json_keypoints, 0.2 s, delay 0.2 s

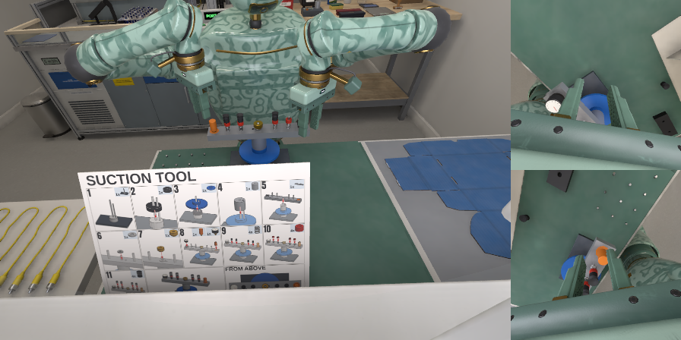R 401 -154 239, -1 0 -100, -76 -65 1, 31. L 466 122 214, 0 1 -100, 66 -75 -1, 35. Base. Camera 986 -5 577, -72 -2 -70, 2 100 -5
{"right": {"points": [402.4, -154.8, 359.0, 420.2, -138.0, 238.8, 381.4, -170.9, 239.2]}, "left": {"points": [466.2, 121.1, 333.5, 484.3, 101.0, 213.4, 447.7, 142.6, 213.7]}, "base": [0.0, 0.0, 0.000]}

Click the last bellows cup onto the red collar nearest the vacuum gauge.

{"right": {"points": [420.7, -200.8, 332.3, 440.0, -185.0, 212.2, 401.2, -217.9, 212.4]}, "left": {"points": [515.5, 42.1, 304.7, 530.2, 11.4, 184.9, 501.0, 72.1, 184.6]}, "base": [0.0, 0.1, 0.000]}
